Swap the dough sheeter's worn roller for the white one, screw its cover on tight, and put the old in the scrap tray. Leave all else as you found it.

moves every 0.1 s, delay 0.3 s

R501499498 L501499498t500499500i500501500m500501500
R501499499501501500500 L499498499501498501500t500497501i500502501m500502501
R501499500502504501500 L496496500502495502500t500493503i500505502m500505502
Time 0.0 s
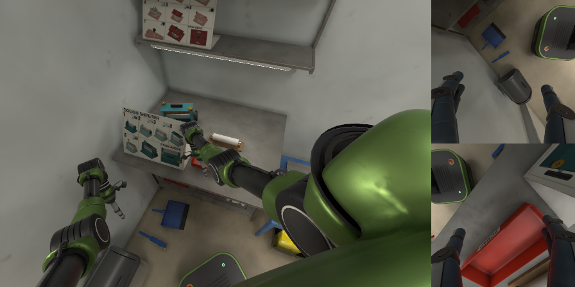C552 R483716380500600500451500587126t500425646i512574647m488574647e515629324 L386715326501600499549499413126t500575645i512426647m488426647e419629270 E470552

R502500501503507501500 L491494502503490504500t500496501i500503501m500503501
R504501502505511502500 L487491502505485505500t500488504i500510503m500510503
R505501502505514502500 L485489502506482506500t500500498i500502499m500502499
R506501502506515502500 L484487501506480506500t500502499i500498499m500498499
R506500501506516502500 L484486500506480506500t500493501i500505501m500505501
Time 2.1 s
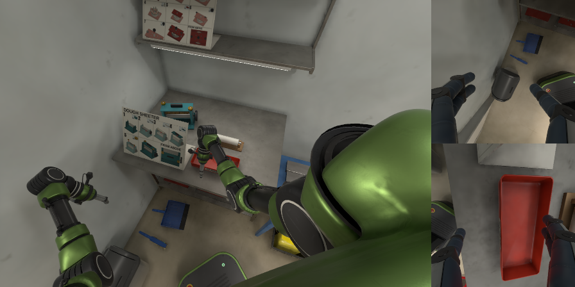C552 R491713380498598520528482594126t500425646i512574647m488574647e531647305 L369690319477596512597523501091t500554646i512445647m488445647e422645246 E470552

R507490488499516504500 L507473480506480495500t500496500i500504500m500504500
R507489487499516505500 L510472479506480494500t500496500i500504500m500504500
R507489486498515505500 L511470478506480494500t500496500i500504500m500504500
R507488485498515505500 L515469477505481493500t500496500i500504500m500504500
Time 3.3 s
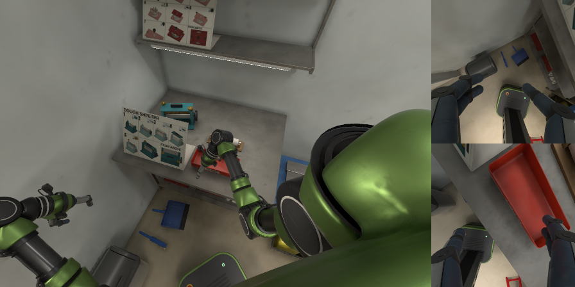C552 R496702367492598516574495567126t500425646i512574647m488574647e541654287 L381661297488598518576498566062t500539646i512460647m488460647e432653229 E470552

R500500499 L501500499500499500500i500499500m500499500
hold
hold
hold
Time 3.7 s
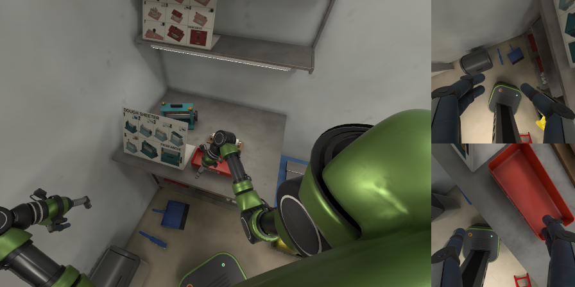C552 R497701366491598515577497563126t500425646i512574647m488574647e541654286 L384658295491598519572493569061t500539645i512461647m488461647e432653228 E470552

hold
R501499499 L501498498
R502499498
hold
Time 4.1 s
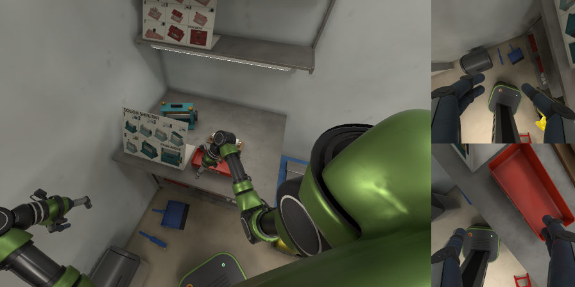C552 R497701366491598515577497563126t500425646i512574647m488574647e541654286 L384658295490598519571493570062t500540645i512461647m488461647e433653228 E470552

hold
hold
hold
B502500497
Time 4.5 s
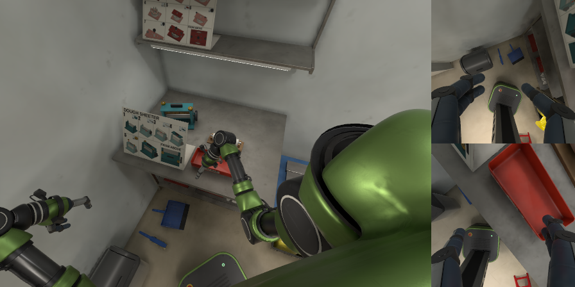C552 R497701365491598515577497563126t500425646i512574647m488574647e541655285 L384658295490598519571493570062t500540645i512461647m488461647e433653228 E470552

B506500489
B513500478
B519499467
B526499456
B531499446
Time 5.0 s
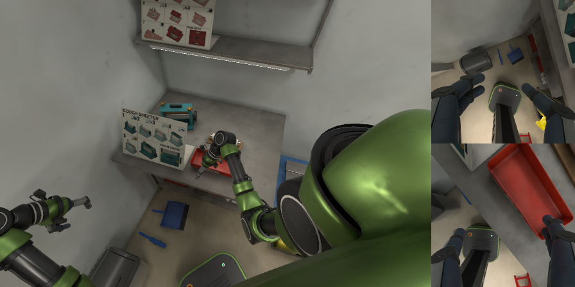C552 R497701366491598515577497563126t500425646i512574647m488574647e541655287 L384658295490598519571493570062t500540645i512461647m488461647e432654230 E470552

B536498438
B540497431
B543497425
B545497420
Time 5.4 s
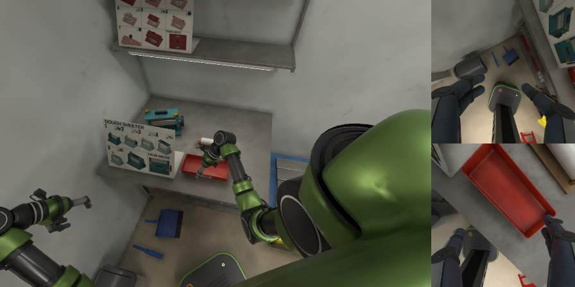C552 R497701366491598515577497563126t500425646i512574647m488574647e542655287 L384658295490598519571493570062t500540645i512461647m488461647e432653232 E470552

B547496417
B548496416
B547496417
B546497420
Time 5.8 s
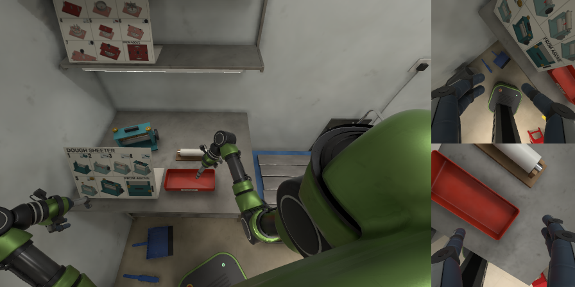C552 R497701366491598515577497563126t500425646i512574647m488574647e543655287 L384658295490598519571493570062t500540645i512461647m488461647e432653233 E470552

B544497424
B541498429
R501499499 B537498436
B532498444
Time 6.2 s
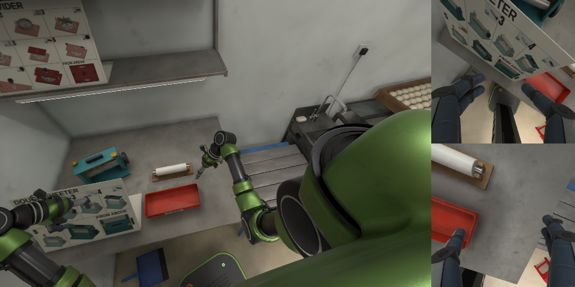C552 R497701365491598515577497563126t500425646i512574647m488574647e543655286 L384658294490598519571494570062t500540645i512461647m488461647e432653231 E470552

B526498453
B520499463
B515500475
B508500486
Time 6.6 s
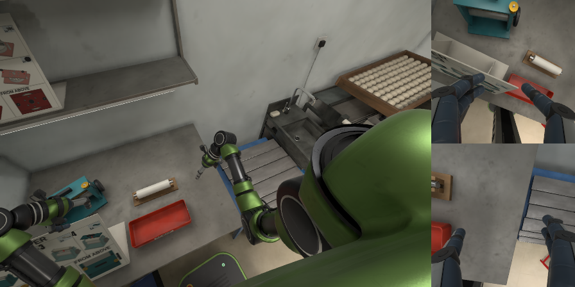C553 R498701365491598515577497563126t500425646i512574647m488574647e543654285 L385658294490598519571494570062t500540645i512461647m488461647e433653229 E470552

hold
hold
hold
hold
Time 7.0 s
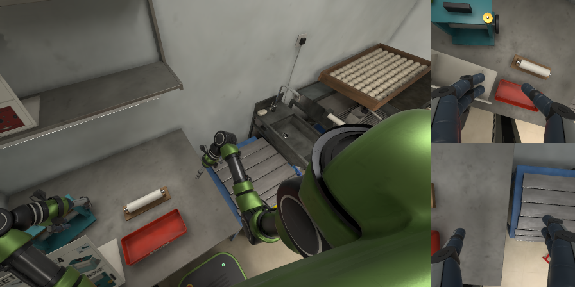C553 R497701365491598515577497563126t500425646i512574647m488574647e542654284 L385658294490598519571494570062t500540645i512461647m488461647e433653226 E470552

hold
hold
hold
hold
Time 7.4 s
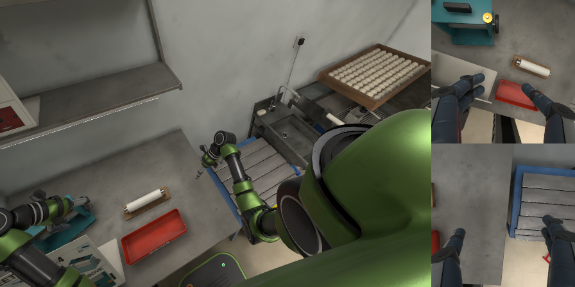C552 R497701366491598515577497563126t500425646i512574647m488574647e541655286 L384658295490598519571493570062t500540645i512461647m488461647e433654228 E470552

hold
E502500
E517502
E545504
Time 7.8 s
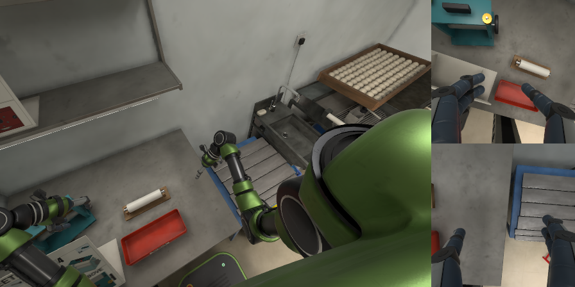C552 R497701365491598515577497563126t500425646i512574647m488574647e542654285 L384658294490598519571493570062t500540645i512461647m488461647e433653227 E470552

E580507
E611510
E633512
E641513
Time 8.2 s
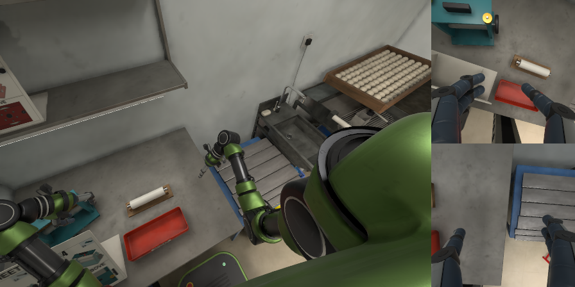C553 R510701366493598516583497556126t500425646i512574647m488574647e546654282 L391658306492598520578493563062t500540645i512461647m488461647e433653235 E476553

E634512
E612510
E578507
hold
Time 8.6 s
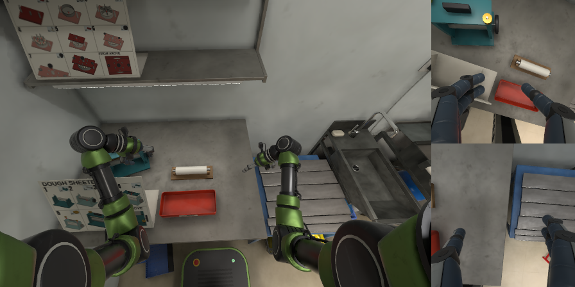C556 R578700345502598517600497506126t500425646i512574647m488574647e567653254 L445657354503598521599493514062t500540645i512461647m488461647e445652271 E506555

hold
hold
hold
hold
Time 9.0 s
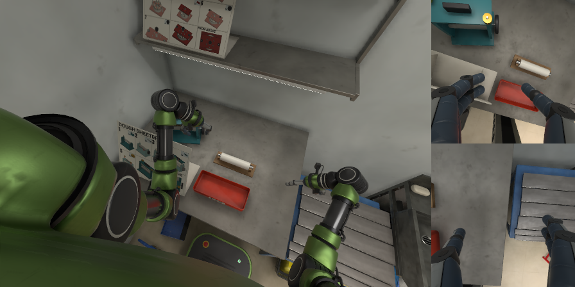C557 R610699316507598516596497474126t500425646i512574647m488574647e571653234 L487656367510598519598493483062t500540645i512461647m488461647e461652289 E525557

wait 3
B501500500
B502501500
B503501500
B504501500
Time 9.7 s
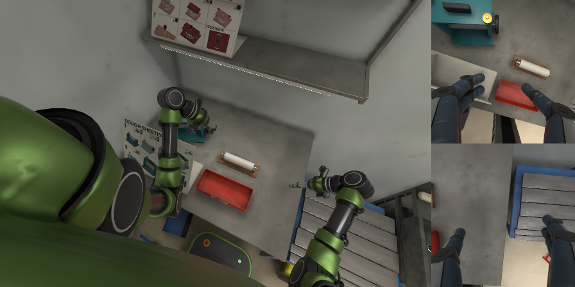C557 R612699314508598516596497472126t500425646i512574647m488574647e571653233 L490656367510598519598493480062t500540645i512461647m488461647e462652290 E526557

B505501500
B506502500
B507502500
B508502500
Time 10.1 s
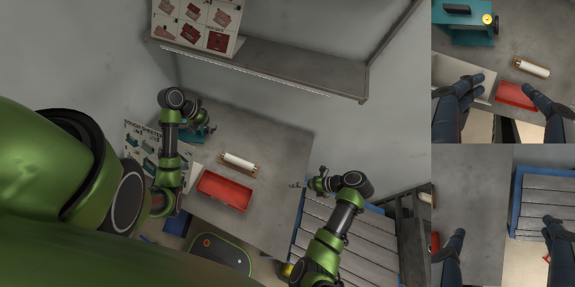C557 R612699314508598516596497472126t500425646i512574647m488574647e571653233 L490656368510598519598493480062t500540645i512461647m488461647e462652290 E526557

B509502500
B509503500
B509503500
B510503500
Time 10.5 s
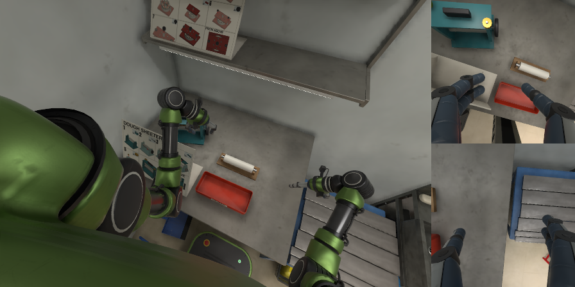C557 R612699314508598516596497472126t500425646i512574647m488574647e571653233 L490656368510598519598493480062t500540645i512461647m488461647e462652290 E526557

B511503500
B511503500
B510503500
B511503500
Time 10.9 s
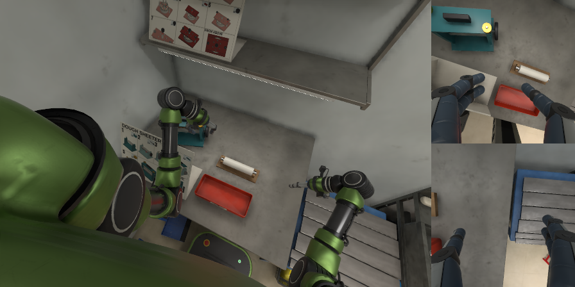C557 R612699314508598516596497472126t500425646i512574647m488574647e571653233 L490656368510598519598493480062t500540645i512461647m488461647e462652290 E526557

B511503500
B511503500
B510503500
B510503500
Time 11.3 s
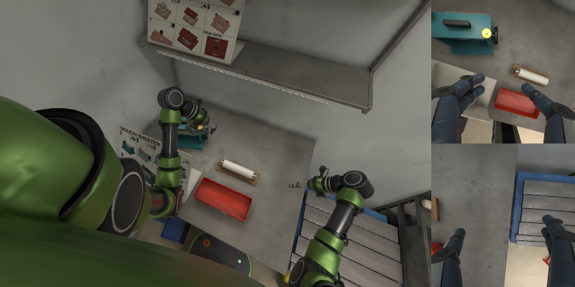C557 R612699314507598516596497472126t500425646i512574647m488574647e571653232 L490656367510598519598493480062t500540645i512461647m488461647e462652290 E526557

B509502500
B509502500
B508502500
B508503500
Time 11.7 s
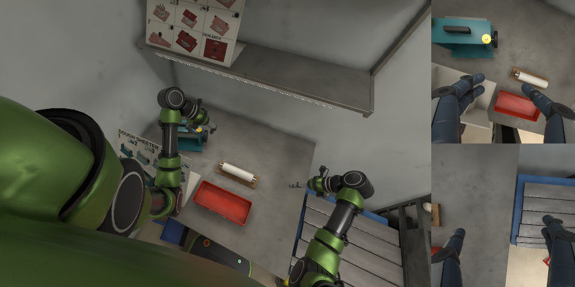C557 R612699314508598516596497472126t500425646i512574647m488574647e571653233 L490656367510598519598493480062t500540645i512461647m488461647e462652290 E526557

B507502500
B506502500
B505501500
B504501500
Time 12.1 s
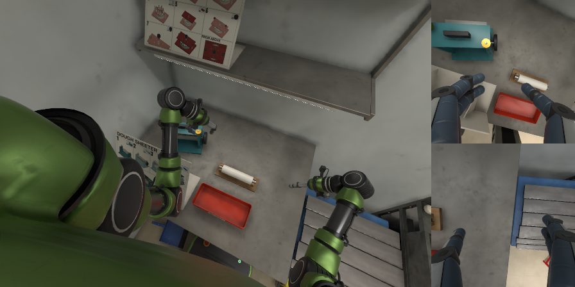C557 R612699314507598516596497472126t500425646i512574647m488574647e571653232 L490656367510598519598494480062t500540645i512461647m488461647e462652290 E526557

B503501500
hold
hold
hold
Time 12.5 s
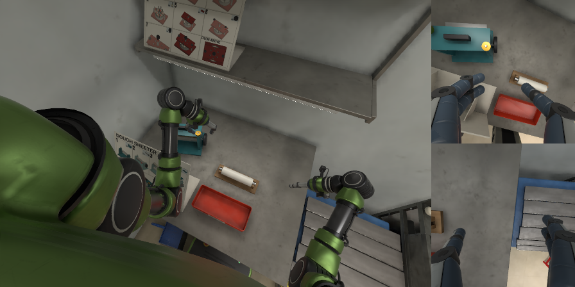C557 R612699314508598516596497472126t500425646i512574647m488574647e571653232 L490656367510598519598493480062t500540645i512461647m488461647e462652289 E526557

hold
hold
hold
hold
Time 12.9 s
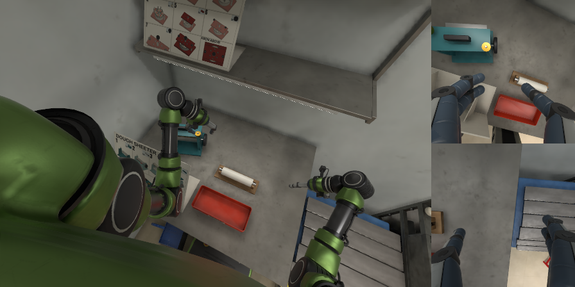C557 R612699314508598516596497472126t500425646i512574647m488574647e571653232 L490656367510598519598493480062t500540645i512461647m488461647e462652290 E526557

hold
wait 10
L498504503499500500500
L496509508498500501500
L493516516497500502500
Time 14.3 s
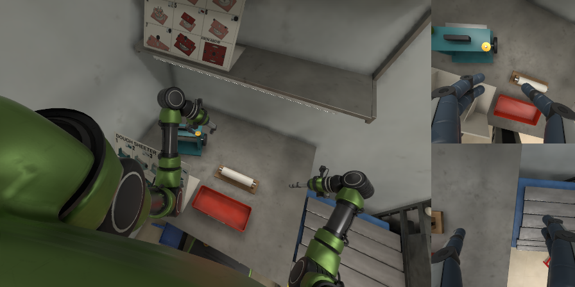C557 R612699314508598516596497472126t500425646i512574647m488574647e571653233 L490656367510598519598493480062t500540645i512461647m488461647e462652290 E526557

L492521521496500502500t500499500i500501500m500501500
L490524524495500502500
L490525524495500502500
L490525524495500503500
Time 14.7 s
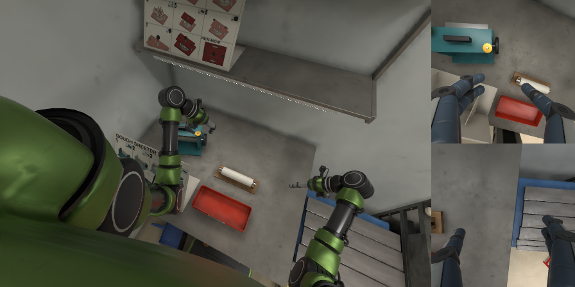C557 R612699314507598516596497472126t500425646i512574647m488574647e571653233 L489660371509598516598494481062t500540645i512461647m488461647e462651291 E526557

L490525524495500503500t500499500i500501500m500501500
L490525524495500503500
L490525524496500503500
L490525525496500503500
